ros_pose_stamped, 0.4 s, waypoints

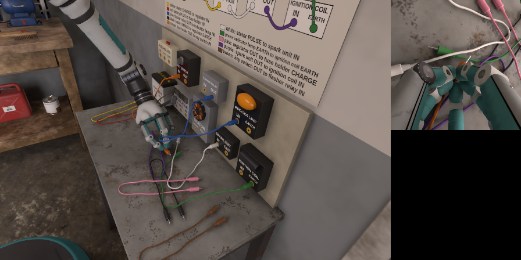R 598 -220 34, -7 -69 -72, -91 34 -24, 9, tips 0 -12 147, 11 -4 147, 7 10 147, -7 10 147, -11 -4 147. Base. Camera 216 -711 553, 59 55 -59, 71 -70 5
pose: {position: {x: 0.5980, y: -0.2201, z: 0.0343}, orientation: {x: 0.492, y: -0.785, z: 0.298, w: 0.230}}
gripper: {position: 0.0092}
thumb: {thumb_x: 0.0000, thumb_y: -0.0124, thumb_z: 0.1470}
index: {index_x: 0.0111, index_y: -0.0036, index_z: 0.1473}
middle: {middle_x: 0.0073, middle_y: 0.0103, middle_z: 0.1473}
ring: {ring_x: -0.0074, ring_y: 0.0104, ring_z: 0.1472}
little: {little_x: -0.0110, little_y: -0.0039, little_z: 0.1469}
base: {forward: 0.0000, left: 0.0000, turn_left: 0.000}

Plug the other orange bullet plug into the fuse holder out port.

pose: {position: {x: 0.6042, y: -0.2184, z: 0.0260}, orientation: {x: 0.492, y: -0.785, z: 0.298, w: 0.230}}
gripper: {position: 0.0000}
thumb: {thumb_x: 0.0000, thumb_y: -0.0115, thumb_z: 0.1473}
index: {index_x: 0.0102, index_y: -0.0034, index_z: 0.1469}
middle: {middle_x: 0.0070, middle_y: 0.0095, middle_z: 0.1473}
ring: {ring_x: -0.0058, ring_y: 0.0044, ring_z: 0.1452}
little: {little_x: -0.0083, little_y: -0.0008, little_z: 0.1444}
